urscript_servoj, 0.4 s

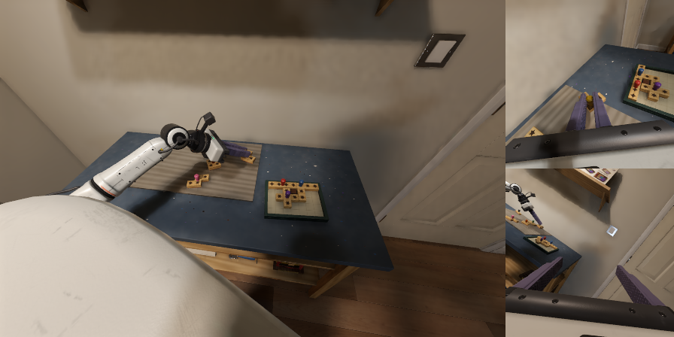R joints -37 22 66 121 -54 75 -87, 314 -398 244, 81 58 -7, 56 -72 40, 128. L joints 0 51 4 108 -111 50 -19, 550 342 97, 73 -37 -57, -45 -89 0, 15. Torso joints 356. Base. Head 33 46. Camera 138 44 526, 59 38 -71, 54 -84 0
servoj([-0.6489, 0.3836, 1.1573, 2.1175, -0.9427, 1.3065, -1.5271]) # right
rq_move(0) # right
servoj([-0.0044, 0.8891, 0.0627, 1.8843, -1.9441, 0.8803, -0.3277]) # left
rq_move(224) # left
set_torso([0.356])
set_base([0.000, 0.000, 0.0000])
set_head([0.5703, 0.7946])

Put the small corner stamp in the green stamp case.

servoj([0.1153, 0.9196, -0.0024, 1.7352, -1.6064, 1.0035, -0.7304]) # left
rq_move(254) # left
set_base([0.000, 0.000, 0.0001])
